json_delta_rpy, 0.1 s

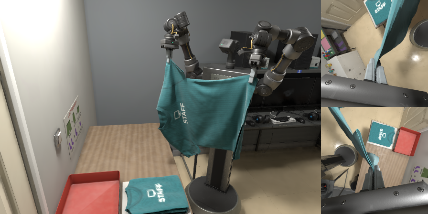R 497 -252 778, 20 12 -97, 93 -35 15, 3. L 501 238 737, 38 0 -93, -93 0 -38, 3. Base. Camera 1627 427 1025, -77 -50 -39, -55 83 2

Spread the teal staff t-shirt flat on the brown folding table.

{"right": {"position": {"x": -0.1, "y": -0.8, "z": -0.4}, "grip": 0.00}, "left": {"grip": 0.00}, "base": {"forward": 0.1, "left": 0.0, "turn_left": -2.3}}
